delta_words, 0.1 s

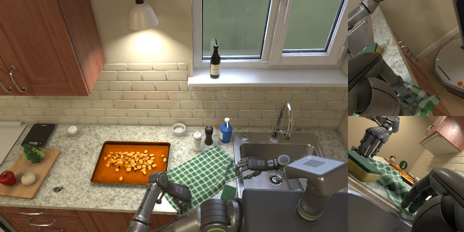R 305 1379 949, -60 80 5, -79 -60 8, 44, tips 18 25 148, 25 86 149, 4 86 149, -15 87 145, -33 90 130. L -42 1364 753, -1 100 0, -99 -1 11, 0, tips 18 -45 149, 26 -60 149, 5 -57 149, -15 -58 145, -33 -60 130. Camera 2292, -4 68 73, 100 7 0

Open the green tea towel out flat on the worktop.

R down 5t500501500r500500500l500500500 L down 2 tipaway 0t501487496i499508497m500501499r500500500l500500500
